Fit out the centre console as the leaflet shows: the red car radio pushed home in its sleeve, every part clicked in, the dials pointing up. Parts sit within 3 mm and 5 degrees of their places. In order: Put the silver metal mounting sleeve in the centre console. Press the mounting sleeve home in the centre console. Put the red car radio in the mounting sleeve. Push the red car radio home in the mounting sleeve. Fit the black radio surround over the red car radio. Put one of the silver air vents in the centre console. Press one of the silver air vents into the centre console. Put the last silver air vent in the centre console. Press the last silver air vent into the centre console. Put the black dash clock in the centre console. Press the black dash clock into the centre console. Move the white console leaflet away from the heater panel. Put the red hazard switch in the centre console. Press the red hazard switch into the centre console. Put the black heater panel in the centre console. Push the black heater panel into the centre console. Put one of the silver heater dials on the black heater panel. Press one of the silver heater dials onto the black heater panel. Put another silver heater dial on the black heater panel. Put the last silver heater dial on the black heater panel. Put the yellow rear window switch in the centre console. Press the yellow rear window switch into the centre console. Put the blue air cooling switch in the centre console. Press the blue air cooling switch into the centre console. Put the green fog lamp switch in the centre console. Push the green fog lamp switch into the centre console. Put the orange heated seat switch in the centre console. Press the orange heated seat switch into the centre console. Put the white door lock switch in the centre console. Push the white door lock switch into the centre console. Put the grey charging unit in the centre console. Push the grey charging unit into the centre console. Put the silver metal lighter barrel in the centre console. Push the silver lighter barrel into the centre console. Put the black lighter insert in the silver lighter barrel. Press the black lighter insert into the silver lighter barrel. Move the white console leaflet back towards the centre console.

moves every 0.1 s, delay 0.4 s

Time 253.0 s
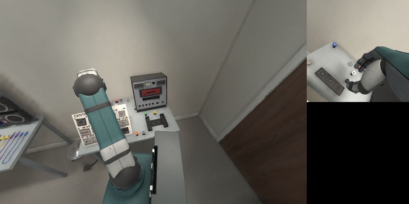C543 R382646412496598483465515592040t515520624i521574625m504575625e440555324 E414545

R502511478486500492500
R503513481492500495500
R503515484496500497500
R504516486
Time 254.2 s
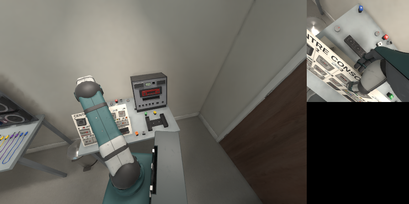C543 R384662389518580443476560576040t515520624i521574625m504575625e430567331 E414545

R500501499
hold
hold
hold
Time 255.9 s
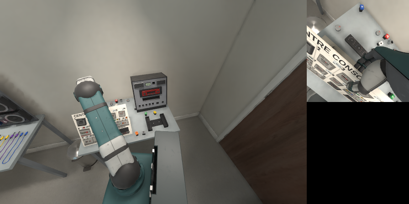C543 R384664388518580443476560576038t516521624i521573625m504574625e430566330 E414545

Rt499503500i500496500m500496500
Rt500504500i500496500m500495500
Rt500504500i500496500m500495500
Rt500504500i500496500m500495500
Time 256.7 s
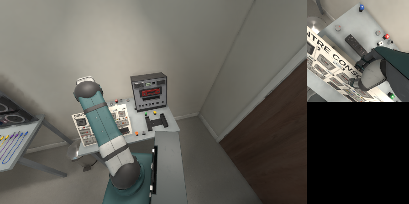C543 R384664388518580443476560576017t515530624i521563625m504561625e430566330 E414545

Rt500504500i500496500m500500499
Rt500504500i500496500
Rt500504500i500495500
Rt500504500i499500500
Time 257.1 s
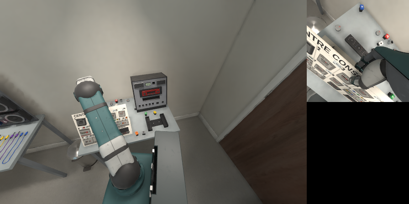C543 R384664388518580443476560576007t515534624i521558625m504555626e430566330 E414545

Rt500505498i499496498m500499499
Rt501517493i499488495m500495498
R501496498t503527487i499481491m501491496
R502488494t504529486i498479490m501490496
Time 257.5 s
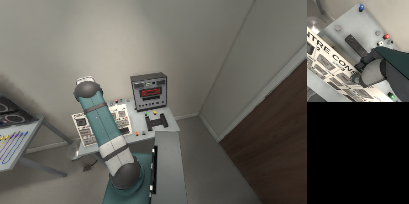C543 R384664388518580443476560576002t515538624i521554626m504555625e430567330 E414545

R502482491t504528486
R502479492
R502479494t503529485
R501478496
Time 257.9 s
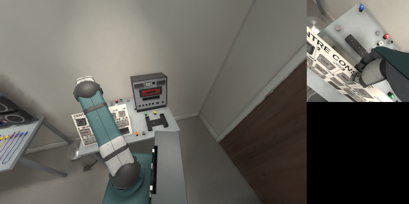C543 R385663387518580443476560576000t515541624i519553625m504554624e431566330 E414545

R499479496
R497481496
R493485493499502499500
R488490488499503500500
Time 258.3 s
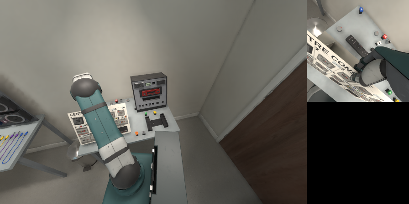C543 R385654384518580443476560577000t516540624i522552625m505554625e433561326 E414545

R483494483499503500500
R479496480500504500500
R477498479500505500500
R477500478499505500500
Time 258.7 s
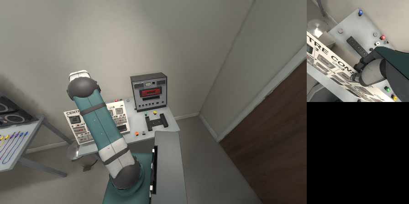C543 R383647382517580442477560577000t516541624i522552625m505554625e434558323 E414545

R477501477499504500500
R477500477499504500500
R477498478500505500500
R477498479500505500500
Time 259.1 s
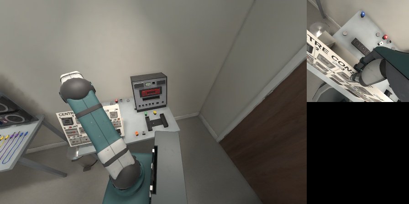C543 R374646373513580442482560578000t516541624i522552625m505554625e431556319 E414545

R478498479500504500500
R478499479499504500500
R480502481499504500500
R483505483500504500500
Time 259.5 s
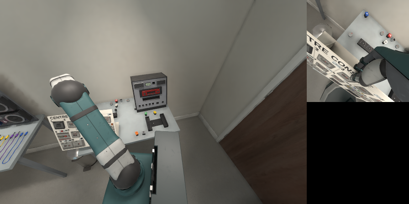C543 R364646364510580441487560579000t516541624i522552625m505554625e427556315 E414545

R487509488
R493514494
R497517498
R499519501
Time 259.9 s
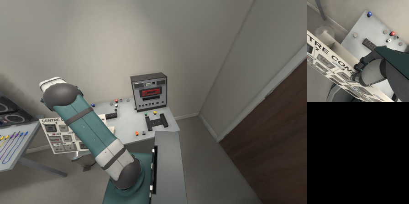C543 R355647355506580440492560579000t516541624i522552625m505554625e423557312 E414545

R500518503500501500500
R500516505
R500514505t504529485m500490495
R499511505
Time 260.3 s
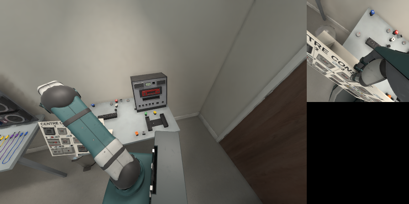C543 R352653352506580440493560580000t516541624i522552625m505554625e420559311 E414545

R500510505
R500509506
R500507504
hold
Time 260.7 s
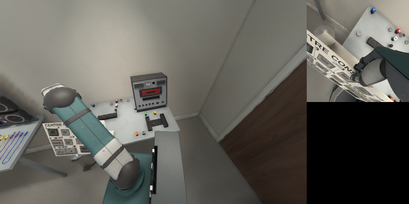C543 R352660354505580440493560580000t516541624i522552625m504553625e418562313 E414545

R500500500
hold
hold
R500500500t502515494i498490496m500496498
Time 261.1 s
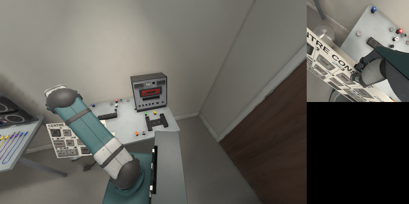C543 R352664356505580440493560580000t516541624i522552625m504553624e417564315 E414545

Rt500501500i500499500m500499500
Rt500498500i500502500m500502500
Rt500496500i501504500m500504500
Rt500490500i500511500m500511500
Rt500479499i500522499m500520500
R500500500t500483500i499517500m500516501
Rt500490500
hold
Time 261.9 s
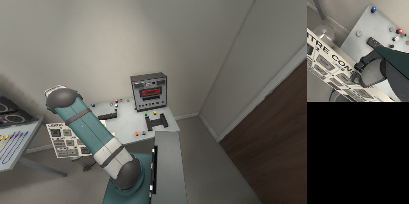C543 R352664356505580440494560580004t516537624i522556625m504556624e417565315 E414545

hold
hold
hold
R500496503
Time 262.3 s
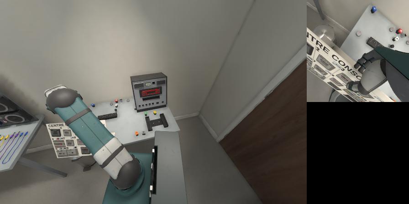C543 R352664356505580440494560580040t516519624i521574625m504574625e417565315 E414545

R500489509
R500483513
R499482514
R499482514
R499482514
R499485511
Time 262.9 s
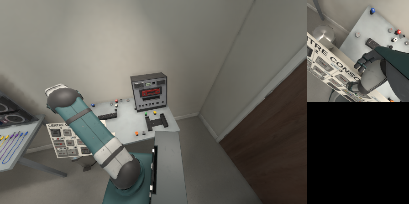C543 R352661359505580440494560580040t516519624i521574625m504574625e417565316 E414545

R499492506
hold
hold
hold
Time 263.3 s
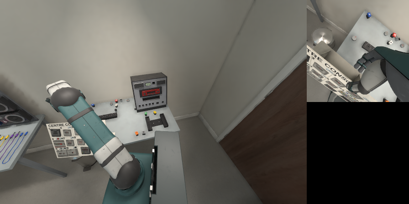C543 R351653365505580440493560580040t516519624i521574625m504574625e418565318 E414545

R498487482499492499500t500495500i500505500m500506500
R496475463498484498500
R495473451497481497500
R494480448496481496500
R492488448495480495500
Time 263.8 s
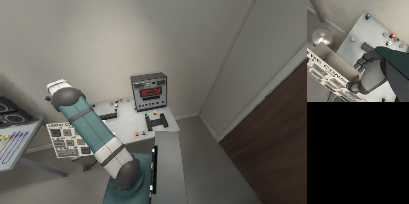C543 R351652366505580440494560580040t516519624i521574625m504574625e418566318 E414545

R492493447495480494500
R495493446496481494500
R500491448496481495500
R506487454498480498500
